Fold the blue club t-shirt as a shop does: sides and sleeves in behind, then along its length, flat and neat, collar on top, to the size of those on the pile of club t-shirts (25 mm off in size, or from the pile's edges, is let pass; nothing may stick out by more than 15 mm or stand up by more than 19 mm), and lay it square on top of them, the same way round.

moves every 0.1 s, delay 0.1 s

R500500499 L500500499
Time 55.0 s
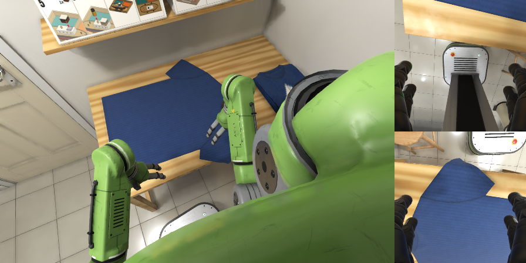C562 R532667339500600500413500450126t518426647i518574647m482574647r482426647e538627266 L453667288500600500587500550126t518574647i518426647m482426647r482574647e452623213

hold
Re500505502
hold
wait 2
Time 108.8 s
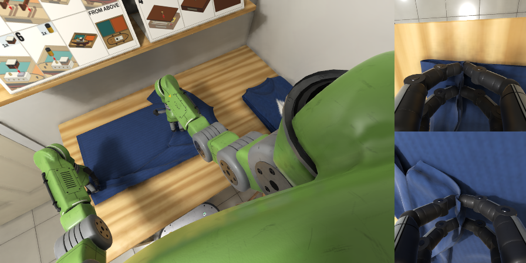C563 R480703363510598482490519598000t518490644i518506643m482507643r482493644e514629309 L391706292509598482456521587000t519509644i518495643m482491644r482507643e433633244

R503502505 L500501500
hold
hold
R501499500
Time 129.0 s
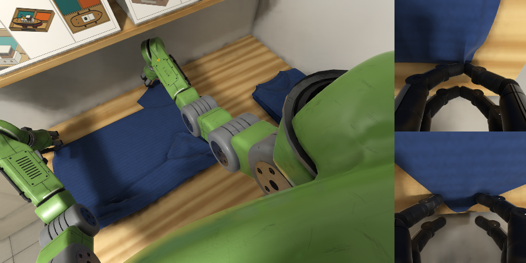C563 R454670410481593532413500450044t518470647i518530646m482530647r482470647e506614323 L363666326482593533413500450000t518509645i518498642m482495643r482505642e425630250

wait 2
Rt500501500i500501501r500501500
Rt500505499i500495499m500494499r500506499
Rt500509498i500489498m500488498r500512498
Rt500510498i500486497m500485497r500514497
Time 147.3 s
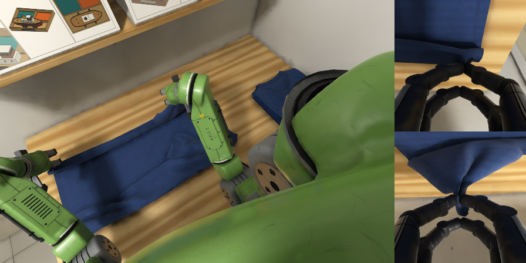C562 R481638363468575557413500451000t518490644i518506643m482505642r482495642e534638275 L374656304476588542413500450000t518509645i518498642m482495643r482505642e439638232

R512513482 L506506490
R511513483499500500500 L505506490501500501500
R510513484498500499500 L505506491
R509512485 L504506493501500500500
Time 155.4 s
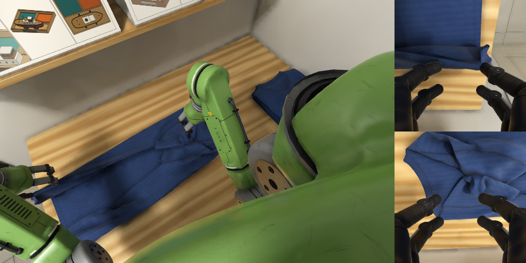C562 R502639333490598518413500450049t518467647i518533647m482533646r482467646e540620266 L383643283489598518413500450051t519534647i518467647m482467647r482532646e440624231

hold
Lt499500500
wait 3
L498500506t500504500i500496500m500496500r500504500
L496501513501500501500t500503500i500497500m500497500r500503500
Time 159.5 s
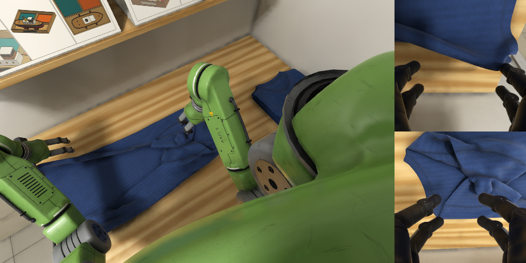C562 R502639333490598518413500450049t518467647i518533647m482533646r482467646e541618264 L374654311481593533413500450109t518562647i518437647m482438647r482562647e432634242

L508500483m500504500r500496500
L508499483t500496500i500506500m500506500r500494500
L507500484t500492500i500509500m500510500r500496500
L507501485t500492500i500511500m500511500r500494500
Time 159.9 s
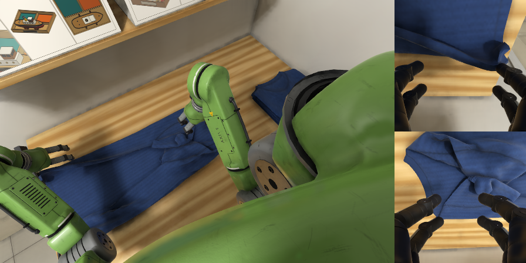C562 R502639333490598518413500450049t518467647i518533647m482533646r482467646e541618265 L377654303481593533413500450096t518555647i518444647m482443647r482556647e436636237

L506501486t500493500i500509500m500509500r500490500
L505500486t500495500i500504500m500504500r500493500
L505500487t500495500i500504500m500504500r500495500
L506502487t500495500i500504500m500504500r500495500
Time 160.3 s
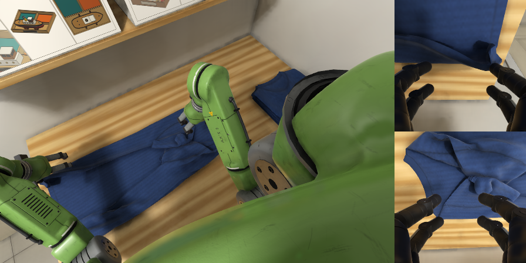C562 R502640333490598518413500450049t518467647i518533647m482533646r482467646e541618265 L379655297481593533413500450078t518546647i518453647m482453647r482548647e439637233

L505504488t500494500i500504500m500504500
L505505488t500493500i500505500m500504500r500495500
L504506489t500496500i500505500m500504500r500495500
L504508489t500496500i500505500m500505500r500495500
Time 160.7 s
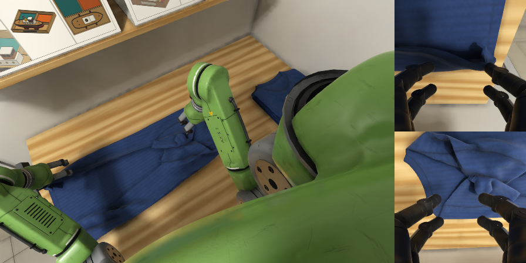C562 R502640333490598518413500450049t518467647i518533647m482533646r482467646e541618265 L381656292481593533413500450065t518539647i518458647m482458647r482543647e443638229

L504509490t500495500i500505500m500505500r500495500
L504509490t500495500i500505500m500505500r500495500
L503510490t500495500i500505500m500505500r500495500
L502511491t500494500i500505500m500505500r500495500
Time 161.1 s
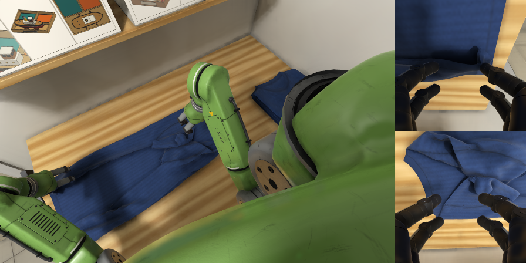C562 R502640333490598518413500450049t518467647i518533647m482533646r482467646e541618265 L383661288481593533413500450054t518534647i518464647m482463647r482537647e447639225

L503512492i500505500m500506500r500495500
L503512493i500506500m500506500r500495500
L502507495m500505500r500495500
Lt500494499i500505499m500505499r500495499
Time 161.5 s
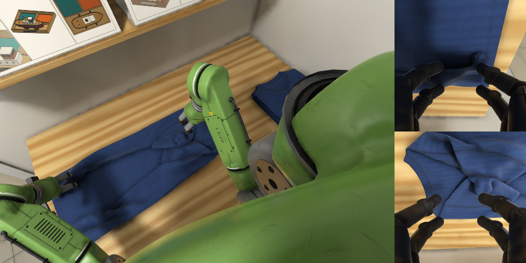C562 R502640333490598518413500450049t518467647i518533647m482533646r482467646e541618265 L383666285481593532413500450043t518529647i518470647m482470647r482531647e450640222

Lt500500499i500502500m500502500r500497500
Lr500499500
hold
hold
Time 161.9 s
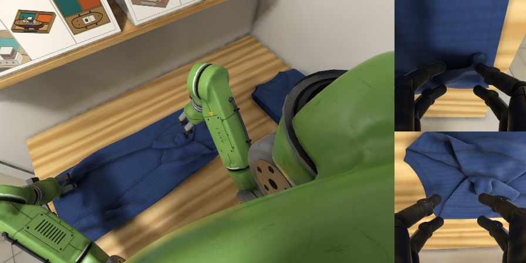C562 R502640333490598518413500450049t518467647i518533647m482533646r482467646e541618265 L383666285481593533413500450039t518527646i518472647m482472647r482528647e451640222

L500500496
L500501493
L500501491
L500501491
L500500491
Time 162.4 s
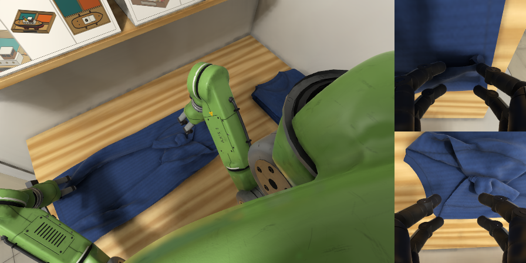C562 R502640333490598518413500450049t518467647i518533647m482533646r482467646e541618265 L383667282481593533413500450040t518528646i518472647m482472647r482528647e452640221

L500501491
L500501491
L500501491
L500501492
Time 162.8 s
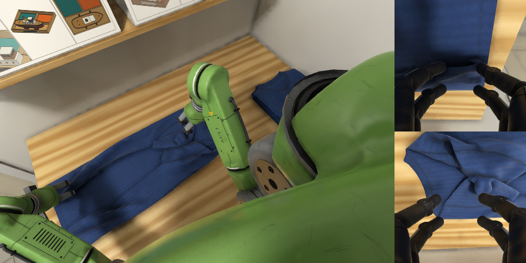C562 R502640333490598518413500450049t518467647i518533647m482533646r482467646e541618265 L383667279481593533413500450040t518528646i518472647m482472647r482528647e454640219

L500501493
L500500495
hold
hold
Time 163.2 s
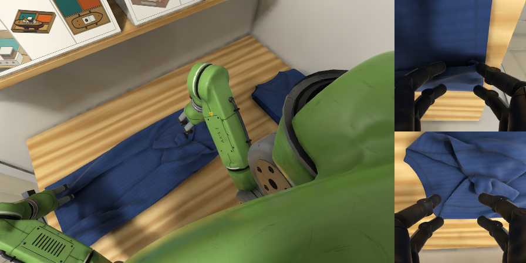C562 R502639333490598518413500450049t518467647i518533647m482533646r482467646e541618265 L383668276481593533413500450040t518528646i518472647m482472647r482528647e455640219

hold
Lt500499501
L500500500499499499500
L498500501496495498500
L496499503492492498500
L496499504491490497500
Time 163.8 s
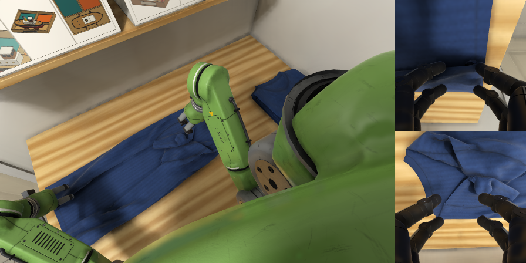C562 R502639334490598518413500450049t518467647i518533647m482533646r482467646e541618265 L382668276481594529415500447039t518527647i518472647m482472647r482528647e453640220

L496500504491490497500t500501499
L496500503491490497500
L497500503491490497500
L497500503491490497500
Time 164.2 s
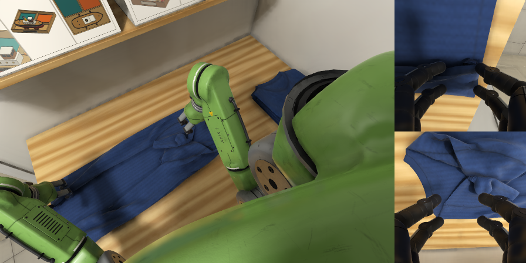C562 R502640333490598518413500450049t518467647i518533647m482533646r482467646e541618265 L381668277482597515423495437039t518527647i518472647m482472647r482528647e446639225

L497500503492490497500t500501500
L498500502492490497500
L499500502491490497500t501502501
L499500501491490497500
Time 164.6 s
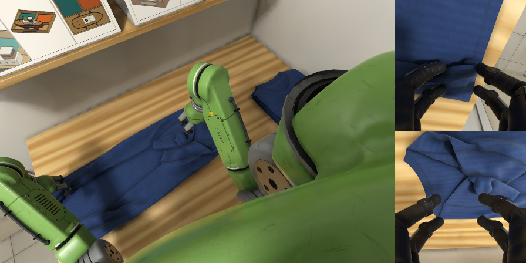C562 R502640333490598518413500450049t518467647i518533647m482533646r482467646e541618265 L379668278486599498434489425039t518527646i518472647m482472647r482528647e441636231

L500501500493491498500
Re500501500 L500502500496495499500e496491505
L500502499
L501503499
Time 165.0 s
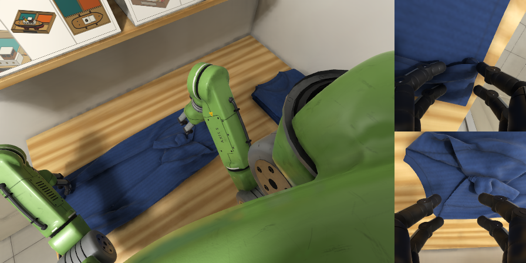C562 R502640333490598518413500450049t518467647i518533647m482533646r482467646e541619264 L379670278490598486443483419040t519529647i518472647m482472647r482528647e437632235

L501504499t499500500
L500505500
L500505500
hold
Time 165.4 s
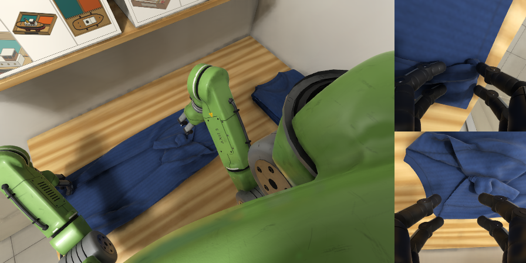C562 R502640333490598518413500450049t518467647i518533647m482533646r482467646e541619265 L379672279490598486443483419040t518528647i518472647m482472647r482528647e437633235

Li500499500m500499500
hold
Lm500498500
Li500499499
hold
L500502498499500500500t500503500i500496500m500495501r500502500
L500501498498500501500i500495500
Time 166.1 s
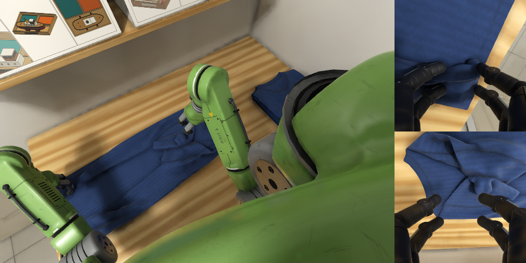C562 R502640333490598518413500450049t518467647i518533647m482533646r482467646e541619265 L379672279490598486443483419040t518528647i518472646m482473646r482528647e437634235

L500500497496500502500t501505499i500494500m500493500r500504500
L500500497496500503500t501506499i500493500m500492500r500504500
L500500497496500503500t501507500i500494501m500492501
L500499497496500503500t500508501i500493501m500490501r500504500
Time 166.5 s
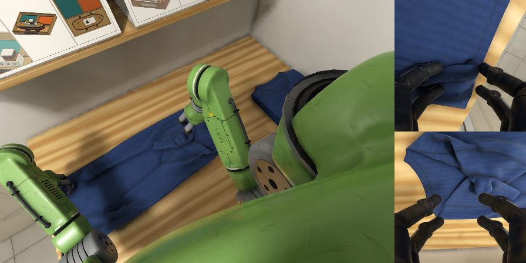C562 R502641333490598518413500450049t518467647i518533647m482533646r482467646e541619265 L378672278487598482444478420047t519531646i518468646m482469646r482531647e437633236

L500499497495500502500t500510501i500491501m500489501r500505500
L500499498495500502500t500510501i500491500m500489501
L500499498496500503500t500510500i500492500m500488501r500504500
L500499497496500503500t500510500i500492500m500487501r500504500
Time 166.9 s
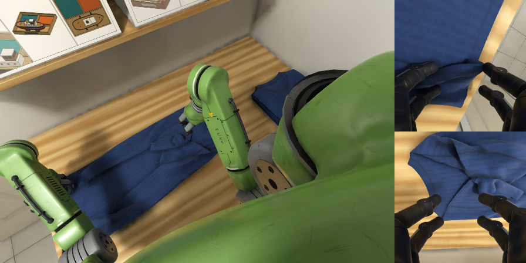C562 R502640333490598518413500450049t518467647i518533647m482533646r482467646e541619265 L378671277483596476445471422061t519537646i518461647m482464646r482536647e438632237

L500499497496500502500i500493500m500487500
Lt500508500m500488500
Lm500488500
Li500497500
Li500498500
Lt500507501
L501502499500500500500i500499500
L502502499505500497500
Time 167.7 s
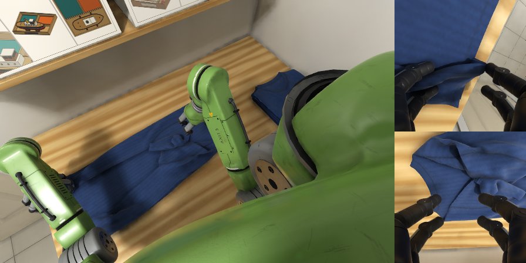C562 R502641333490598518413500450049t518467647i518533647m482533646r482467646e541619265 L378670277480594473446466423068t518541646i518457646m482460646r482540647e438632237

L502501499510500493500t500501500i500501500m500497501r500497500
L501498497512500491500t500497500i500505500m500502500
L498495495513500491500t500496500m500505500r500495500
L497494495513500491500t500495500i500505500m500505500r500495500
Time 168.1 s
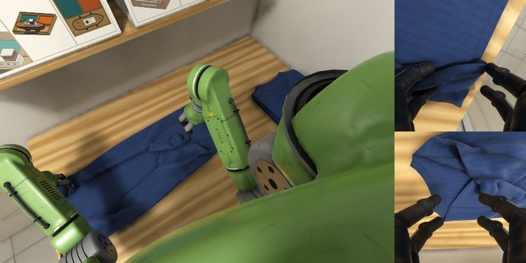C562 R502640333490598518413500450049t518467647i518533647m482533646r482467646e541619265 L378671277489598485444481420066t518540647i518459646m482458647r482538647e437633235

L497495494511500492500t500493500i500507500m500507500r500495500
L497496494506500496500t500490500i500511500m500511500r500495500
L497498494502500499500t500493500i500512500m500512500r500493500
L497499494t500491500i500512500m500512500r500489500
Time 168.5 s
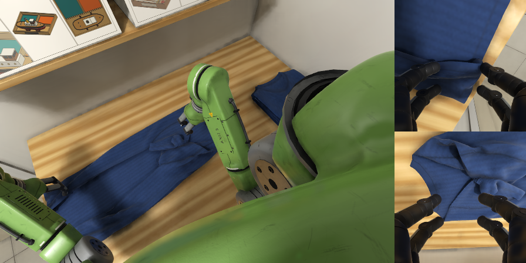C562 R502640333490598518413500450049t518467647i518533647m482533646r482467646e541619265 L377669275500600500443500418049t518532647i518467646m482466647r482533647e436632233

L497500494t500493500i500511500m500511500r500488500
L497500494t500489500i500511500m500511500r500488500
L497499494t500494498i500508498m500508498r500492498
L497499494t500483493i500523490m500523490r500477490
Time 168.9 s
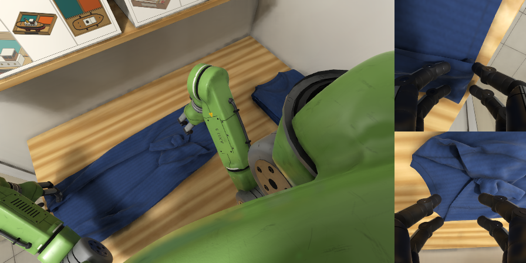C562 R502640333490598518413500450049t518467647i518533647m482533646r482467646e541619265 L375669273500600500443500418025t518521647i518480647m482480647r482520647e435632232

L497499494t500474487i500535480m500535480r500465480
L498499495t500475488i500533480m500533480r500467480
Li500526484m500526484r500474484
Lm500526484
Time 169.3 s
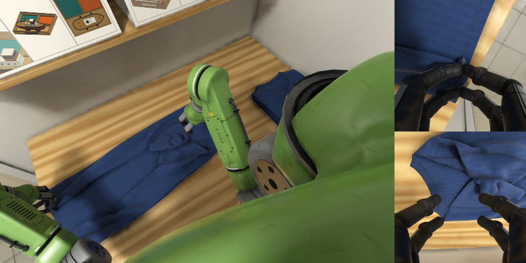C562 R502640333490598518413500450049t518467647i518533647m482533646r482467646e541619265 L374669271500600500443500418000t518508642i518496641m482495641r482505641e435632232

Lt500481490i500526484m500527484r500473484
L500500498i500530481
L500500499500501500500t500480489m500528483
Lt500479488i500531480m500528482r500472482
